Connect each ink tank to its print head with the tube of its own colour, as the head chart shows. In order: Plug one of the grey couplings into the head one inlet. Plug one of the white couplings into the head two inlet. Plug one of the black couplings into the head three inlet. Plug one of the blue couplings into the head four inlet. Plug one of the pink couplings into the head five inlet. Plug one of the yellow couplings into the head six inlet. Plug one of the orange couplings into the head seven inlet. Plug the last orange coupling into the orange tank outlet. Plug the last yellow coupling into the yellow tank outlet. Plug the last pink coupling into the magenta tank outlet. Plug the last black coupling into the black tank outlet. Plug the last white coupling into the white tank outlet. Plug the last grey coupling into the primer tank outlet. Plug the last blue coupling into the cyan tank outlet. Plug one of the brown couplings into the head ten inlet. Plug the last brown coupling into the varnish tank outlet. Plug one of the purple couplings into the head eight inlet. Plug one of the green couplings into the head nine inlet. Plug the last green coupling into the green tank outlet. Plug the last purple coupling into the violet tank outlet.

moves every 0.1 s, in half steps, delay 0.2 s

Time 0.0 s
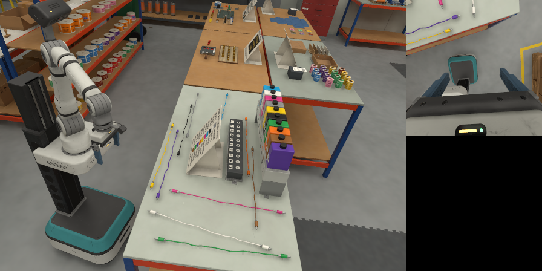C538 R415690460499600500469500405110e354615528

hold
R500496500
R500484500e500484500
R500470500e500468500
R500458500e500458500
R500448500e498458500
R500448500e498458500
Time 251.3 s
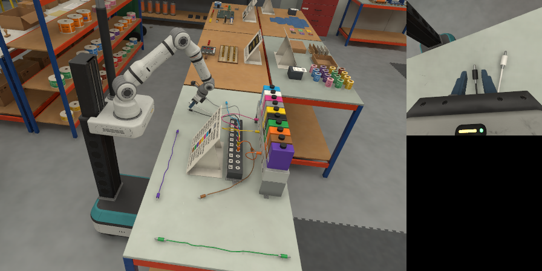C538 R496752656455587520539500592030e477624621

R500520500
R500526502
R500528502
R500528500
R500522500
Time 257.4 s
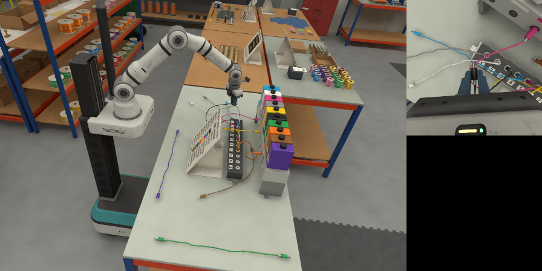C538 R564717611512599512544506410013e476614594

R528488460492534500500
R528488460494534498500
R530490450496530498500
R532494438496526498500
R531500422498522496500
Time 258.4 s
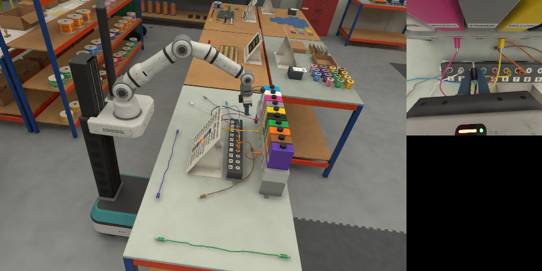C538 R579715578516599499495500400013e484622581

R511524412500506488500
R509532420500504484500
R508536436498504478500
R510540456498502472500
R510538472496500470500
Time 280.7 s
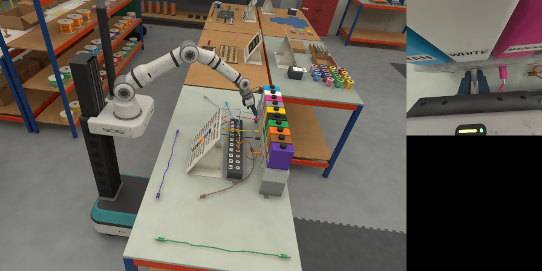C538 R599731608550587494488500401013e490633599

hold
hold
hold
hold
hold
hold
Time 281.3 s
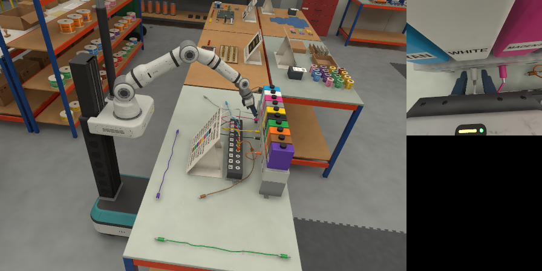C538 R599731608550587494488500401030e490633599

hold
R496490500500502502500
R492476502500500506500
R482458506498496510500
R472446508498492514500
R464440516498486518500
R456444524500478520500
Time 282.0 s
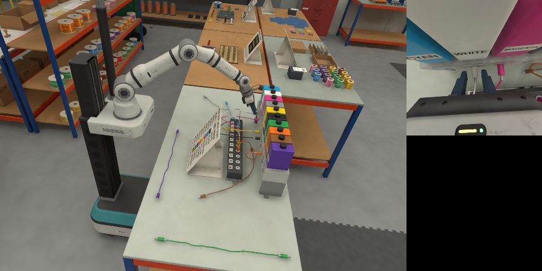C538 R596725609545589494489499401030e487628599

R456456534500472518500
R460472540500468516500
R462490546502466512500
R464500552502464506500
R464508554502464504500
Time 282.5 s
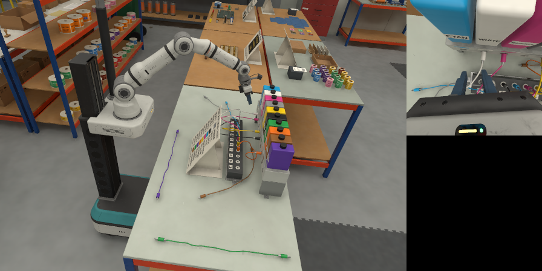C538 R585713618531595503513498401030e482621600

R464512554502464502500
R464514554502464500500
R462510554502464500500
R462508552502464500500
R460510552502462500500
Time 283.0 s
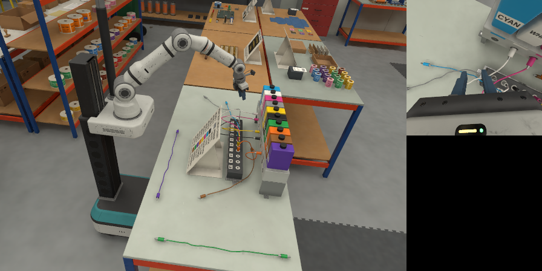C538 R576716632526595514546500411030e478618604

R460508550502462498500
R458508550502464496500
R458508548502464496500
R458510548502464498500
R460514548502464498500
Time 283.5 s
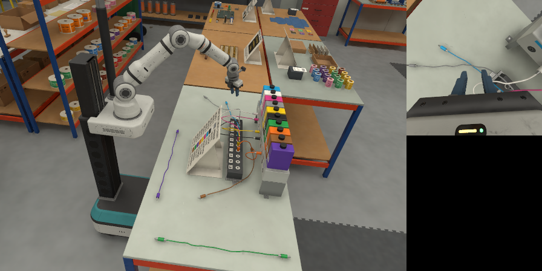C538 R566718645522595523571500430030e475616608

R464518548502464500500
R466522552502464502500
R468524556502464502500
R466526556502464502500
R464524556502464502500
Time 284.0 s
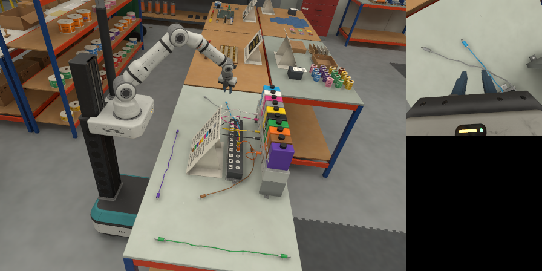C538 R555723660513594531592501461030e475618614

R464524556502464502500
R464524556504464502500
R462524554506464504500
R462522552506464502500
R458524552506464502500
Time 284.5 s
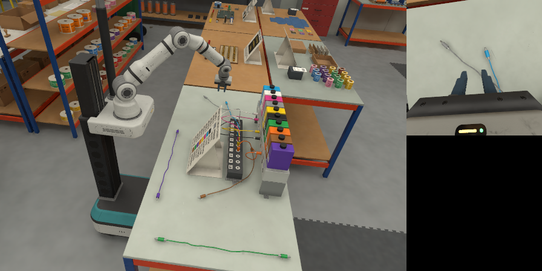C538 R546730676500594535600503494030e477624622

R456522552508464502500
R456522550508464500500
R456520548508466500500
R456518548510466502500
R456520546510466502500
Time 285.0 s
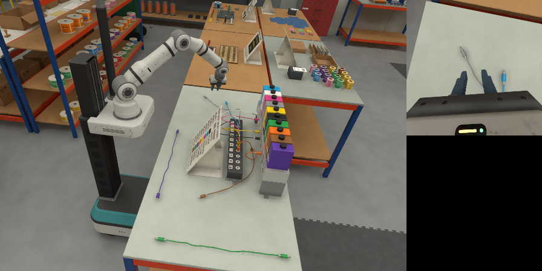C538 R535736690486591539596503528030e477630629

R458528540510470500500
R462534536510474500500
R474544526508480502500
R486552516504488502500
R494546508502494500500
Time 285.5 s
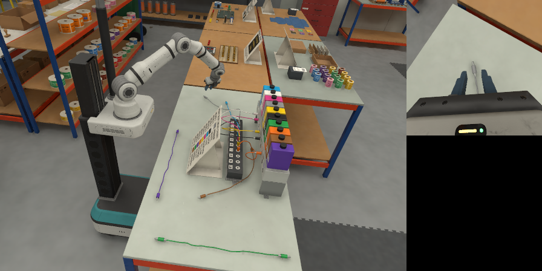C538 R524744702474588541584500554030e478638636

R496530502
R498514498
R500506498
hold
hold
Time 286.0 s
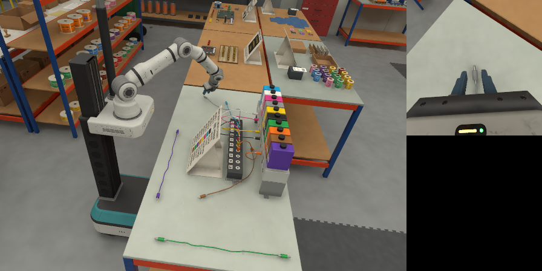C538 R523752703472587541582499557030e480643638

R500504500
R500510500
R500520500
R500526498
R500528498
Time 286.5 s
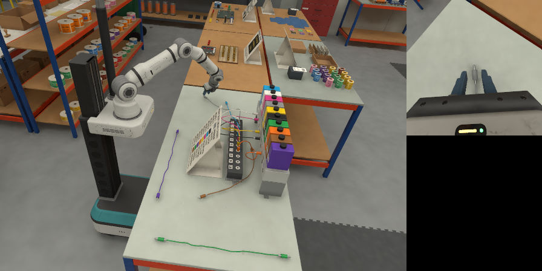C538 R523754703472587541582499557030e480644638

R500526498
R500520500
R500514502
hold
R500502500
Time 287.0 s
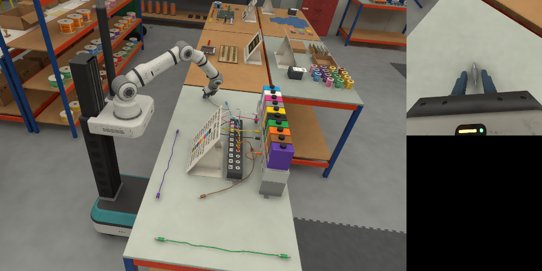C538 R523761703472587541582499557030e482649639

hold
hold
R500500500500500500469
hold
hold
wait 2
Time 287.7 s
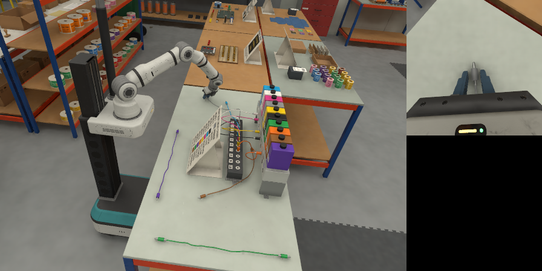C538 R523761703472587541582500557017e482649639

hold
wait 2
R502490496500502500500
R506476492498506498500
R512454486496510498500
R518440478494514498500
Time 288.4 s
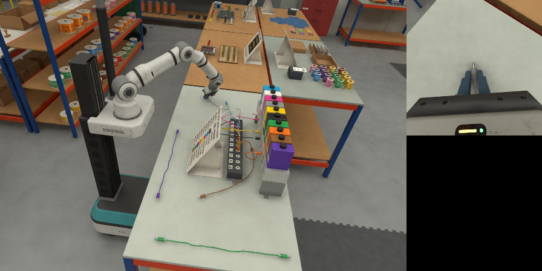C538 R523761703472587541582500557013e482648639

R524442468492522498500
R530450460490528498500
R534460456490530498500
R536468452490532498500
R536472450492534500500
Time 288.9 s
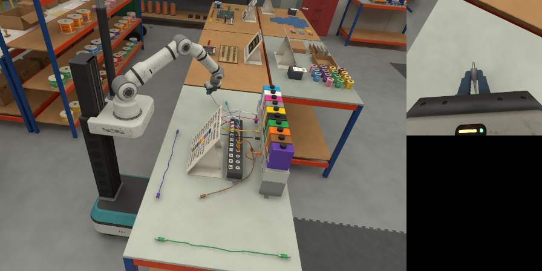C538 R529746694482590539592501539013e478634632

R536470450492536500500
R532472448492536498500
R530470446494536498500
R530468444496536500500
R530468444496536500500
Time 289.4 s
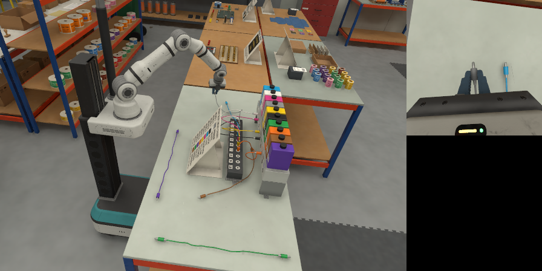C538 R539738680496593536600502507014e476625623

R528470444496536498500
R526472444496536498500
R524470442498536498500
R524470442498536498500
R524470444498536500500
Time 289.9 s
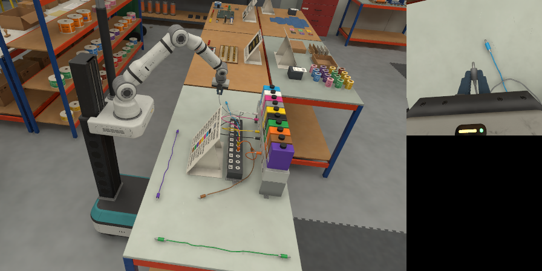C538 R546730665508594533596501473014e473617615

R524474448498536502500
R530480450498536504500
R534484454496536506500
R534486456496534508500
R532488456496534508500
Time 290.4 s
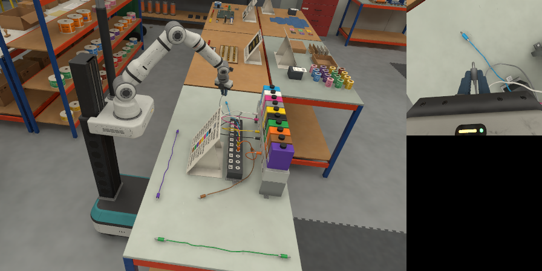C538 R553723650517595527582502442014e472613609

R532488452496534508500
R534488452496536508500
R532488450494536508500
R532488448494536506500
R530486448494536504500
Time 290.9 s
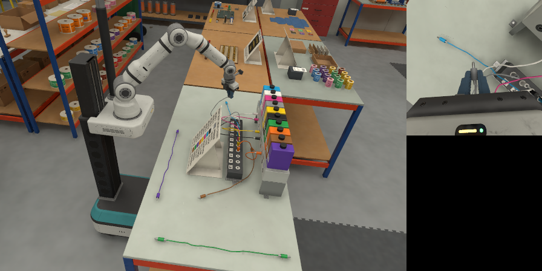C538 R562720637517597518558505419014e475615605

R530484446494536504500
R528484446494536502500
R528486442494534502500
R530488438494532500500
R534492432494532500500
